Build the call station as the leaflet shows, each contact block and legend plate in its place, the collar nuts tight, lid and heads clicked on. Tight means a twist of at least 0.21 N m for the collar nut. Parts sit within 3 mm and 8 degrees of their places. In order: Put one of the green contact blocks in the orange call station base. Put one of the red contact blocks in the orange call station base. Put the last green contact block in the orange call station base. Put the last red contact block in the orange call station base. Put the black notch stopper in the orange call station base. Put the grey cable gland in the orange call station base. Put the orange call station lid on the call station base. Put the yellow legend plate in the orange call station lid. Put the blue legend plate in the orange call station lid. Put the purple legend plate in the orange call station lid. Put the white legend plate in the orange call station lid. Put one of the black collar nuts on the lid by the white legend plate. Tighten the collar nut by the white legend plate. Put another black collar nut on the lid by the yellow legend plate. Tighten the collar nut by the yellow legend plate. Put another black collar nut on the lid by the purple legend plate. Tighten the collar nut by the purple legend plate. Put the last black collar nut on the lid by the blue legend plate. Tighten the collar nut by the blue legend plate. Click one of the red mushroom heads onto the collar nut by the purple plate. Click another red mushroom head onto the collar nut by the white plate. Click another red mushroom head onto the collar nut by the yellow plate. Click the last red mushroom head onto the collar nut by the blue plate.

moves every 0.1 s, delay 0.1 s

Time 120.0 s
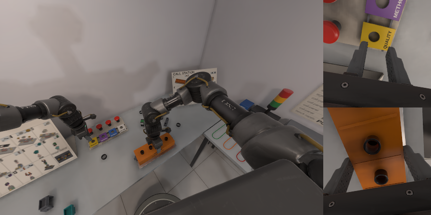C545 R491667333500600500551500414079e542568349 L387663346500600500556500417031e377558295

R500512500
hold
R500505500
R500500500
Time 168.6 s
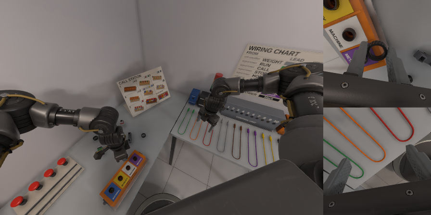C545 R571652359500600499551499414089e617552334 L452654313500600500460500591031e398559307

L512509474499478500500e514504506
L507513484500486500500e509509504
L503514493500494500500
L500509497
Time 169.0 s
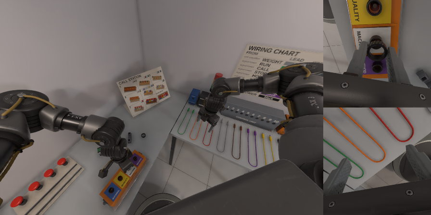C545 R571651359500600499551499414089e617552334 L457658301500600500432500573031e404560310

L500503499
hold
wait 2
L499500500
L498501499501500499500
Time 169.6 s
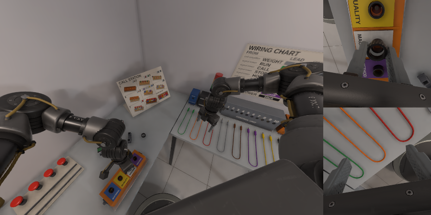C545 R571651359500600500551499414089e617552334 L457659301500600499432500573031e404562310

L499503499
L499504499
L500504500
L500504500
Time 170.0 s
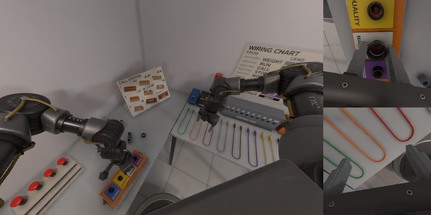C545 R571651359500600499551499414089e617552334 L457660301501600500432500573031e403563309

L500504500
L500504500
L500504500
L500500500
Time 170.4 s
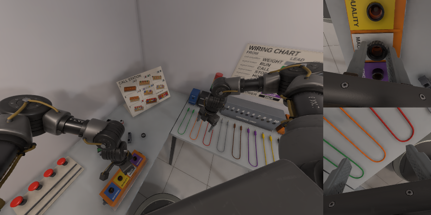C545 R571651359500600499551499414089e617552334 L457662301501600500432500573031e403565309

hold
hold
hold
hold
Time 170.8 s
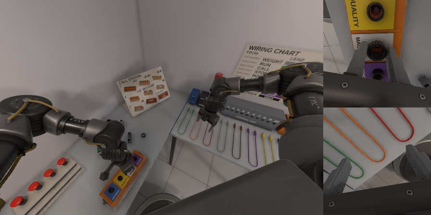C545 R571651359500600499551499414089e617552334 L457662301501600500432500573031e403565309

hold
L500500500500523500500
L500500500500546500500
L500500500500557500500e504493502
L500500500500557501500
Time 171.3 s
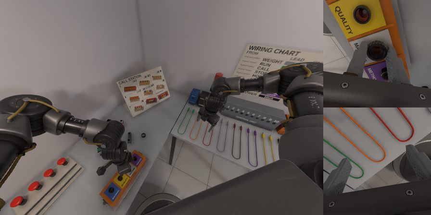C545 R571651359500600499551499414089e617552334 L457662301501600500467500594031e403564309

L500500499500557501500
L500500499500557500500
L500500499500558500500e503493502
L500500499500558500500
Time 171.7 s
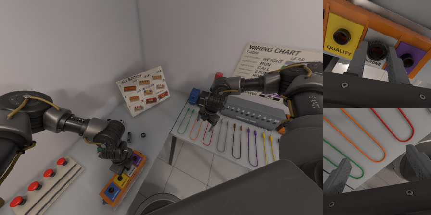C545 R571651359500600499551499414089e617552333 L457661301500600500547500588031e405562310

L500500499500557500500
L500501499500557500500
L499501499500559500500e504492502
L499501499500558500500
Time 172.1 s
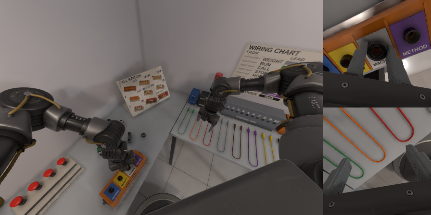C545 R571651359500600499551499414089e617552333 L457662301500600500597500525031e406559310

L499501499500558501500
L499501499500558501500
L499501499500558501500
L499501499500557501500e506494502
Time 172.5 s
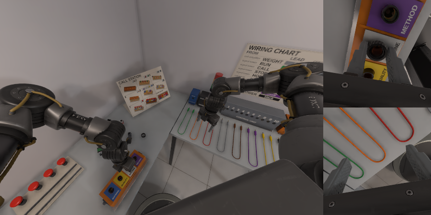C545 R571651359500600499551499414089e617552333 L457662301500600500589500454031e408557311

L498501499500558501500
L498501499500558501500
L498501499500558501500
L498501499500557501500e498504499
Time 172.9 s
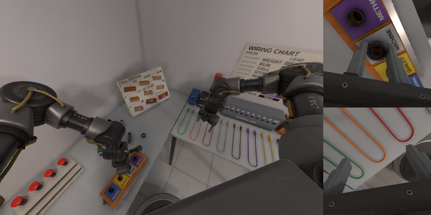C545 R571652359500600499551499414089e617552334 L457663301500600500526500403031e409555312

L498501500500558501500
L498501500500558500500
L498501500500558500500
L498501500500554501500e505495502
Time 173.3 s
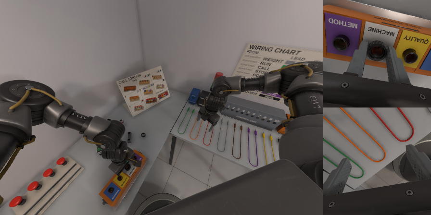C545 R571650359500600500551499414089e617551333 L457661301500600500446500416031e409554312

L498501500500534501500
L498501500500514500500
hold
hold
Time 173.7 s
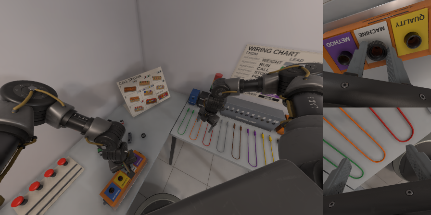C545 R571652359500600499551499414089e617552334 L457663301500600500412500453031e410555312

L499500500
hold
hold
hold
L500500500
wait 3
L500500500500500500510
L500500500500500500509
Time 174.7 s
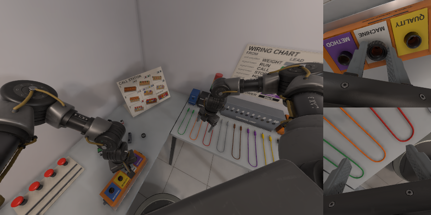C545 R571652359500600499551499414089e617552334 L457663301500600500412500453031e410555312

hold
hold
hold
L499500500500486500500
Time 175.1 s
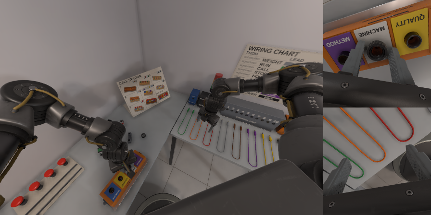C545 R571652359500600499551499414089e617552334 L457663301500600500412500453040e410555312

L499501500501463500500
L499501500501447500500
L499500500500443500500
L499500500500443500500e498504499
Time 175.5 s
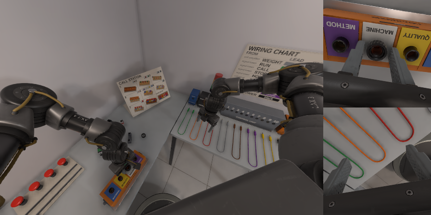C545 R571652359500600499551499414089e617552334 L457663301500600501448500414040e409557311

L500500500500442500500
L501500500500442500500
L500500500500442500500
L500500499500443500500e497505499
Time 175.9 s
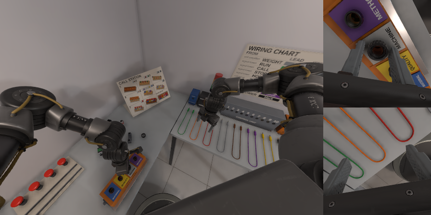C545 R571652359500600499551499414089e617552334 L457663301500600500518500402040e407559311

L500500500500443500500
L500500500500442500500
L500500500500442500500
L500500499501442500500e498504499
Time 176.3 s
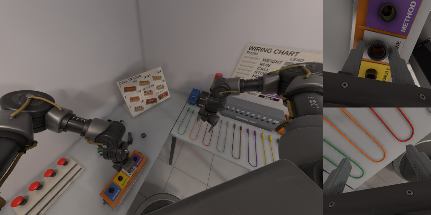C545 R571652359500600499551499414089e617552334 L457663301500600499585500447040e406561310

L499500500500442500500
L500499500500443500500
L500500500500443500500
L500500500500442500500e500504499
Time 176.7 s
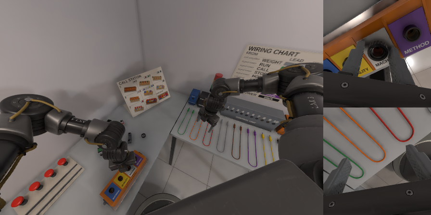C545 R571652359500600499551499414089e617553334 L457663301500600500593500536040e404564309

L500500500500442500500
L500499500500442500500
L500500499500442500500
L500500500500443500500
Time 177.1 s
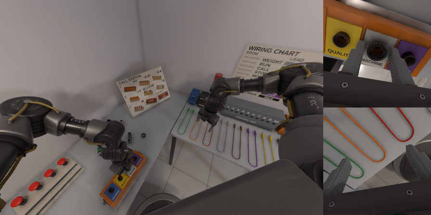C545 R571652359500600499551499414089e617552334 L456663301500600500535500594040e403566309

L501500500500443500500
L500500500500443500500e500503499
L500500500500442500500
L500500500500457500500e501497501
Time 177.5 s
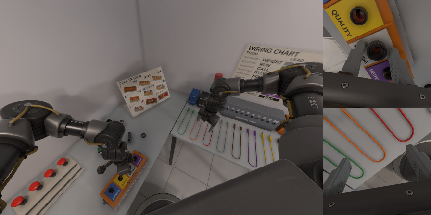C545 R571652359500600499551499414089e617553334 L457663301500600500455500590040e402569308

L500500499500479500500
hold
hold
L500500500500500500460
hold
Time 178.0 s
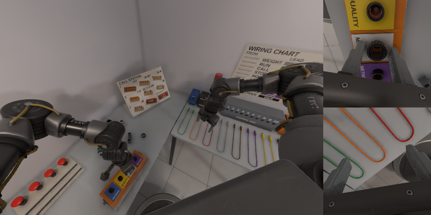C545 R571652359500600499551499414089e617552334 L457663301500600500431500573040e402568308

hold
hold
hold
hold
hold
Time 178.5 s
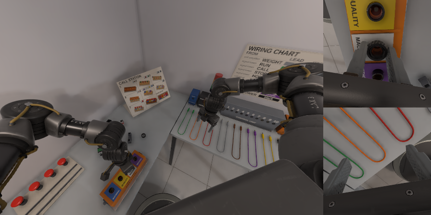C545 R571652359500600499551499414089e617552334 L457663301500600500432500573031e402568308

L499500500500515500500
L499500500500537500500
L499500500500552500500e503492502
L499500500500557500500
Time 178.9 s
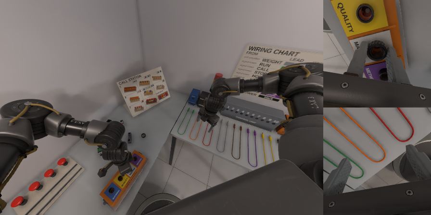C545 R571652359500600499551499414089e617552334 L457663301500600500451500587030e402568308

L499500500500558500500
L499500500500558501500
L499500500500558501500
L499500500500557501500e505492503
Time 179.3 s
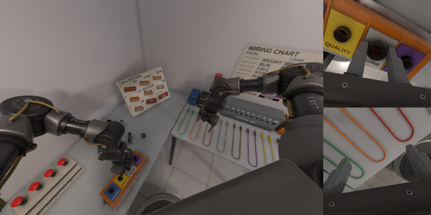C545 R571652359500600499551499414089e617552334 L457663301501600500540500592030e403565309

L499500500500558501500
L499500499500558501500
L499500499500558501500
L499500499500558501500e507492503
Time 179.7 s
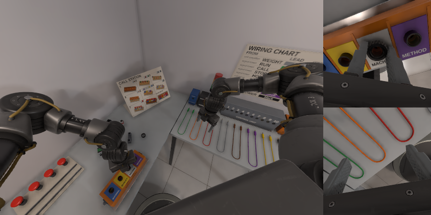C545 R571652359500600499551499414089e617552334 L457663301501600500591499542030e404563310

L499500499500558501500
L499500499500557501500
L499500499500558501500e506492503
L499500500500558501500
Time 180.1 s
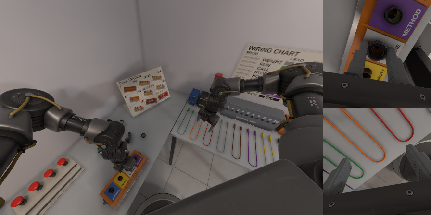C545 R571652359500600499551499414089e617552334 L457663301501600500588499452030e406560310

L499500500500557501500
L499500500501557501500
L499500500501558501500e507493503
L499500500501558500500
